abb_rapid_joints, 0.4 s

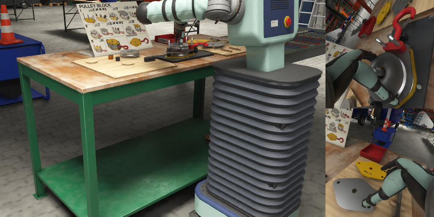R joints 32 71 -6 86 115 -75 38, 552 -398 994, 0 53 -85, 100 0 0, 59, tips 13 -9 103, 13 89 104, 5 36 62. L joints 79 45 -72 112 71 -78 77, 491 23 916, 3 4 -100, -82 57 0, 81, tips 12 19 99, 18 -93 102, 4 -92 104. Torso joints 231. Base. Camera -817 1302 1248, 70 -62 -35, -66 -75 1
T_ROB_R: MoveAbsJ [32.0,71.0,-5.8,86.3,114.6,-74.8,37.6], vmax, fine, tool0;
T_ROB_R: g_MoveTo 59.1;
T_ROB_R: Set_thumb [13.2,-9.4,103.3];
T_ROB_R: Set_index [12.8,88.5,103.8];
T_ROB_R: Set_middle [5.1,36.2,62.3];
T_ROB_L: MoveAbsJ [78.9,45.3,-71.6,112.4,70.8,-78.2,76.6], vmax, fine, tool0;
T_ROB_L: g_MoveTo 80.6;
T_ROB_L: Set_thumb [12.3,18.9,99.1];
T_ROB_L: Set_index [18.2,-93.1,101.8];
T_ROB_L: Set_middle [3.6,-92.1,103.8];
Set_torso [231.1];
Set_base [0.0,0.0,0.0];

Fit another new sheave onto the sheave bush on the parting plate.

T_ROB_R: Set_thumb [12.8,-10.1,103.3];
T_ROB_R: Set_index [12.9,88.5,104.0];
T_ROB_R: Set_middle [5.1,36.2,62.4];
T_ROB_L: MoveAbsJ [77.9,44.8,-71.9,111.9,69.3,-77.6,76.5], vmax, fine, tool0;
T_ROB_L: Set_thumb [10.8,4.9,103.3];
T_ROB_L: Set_index [16.3,-75.8,105.7];
T_ROB_L: Set_middle [4.2,-83.4,104.8];
Set_base [0.0,0.1,0.0];
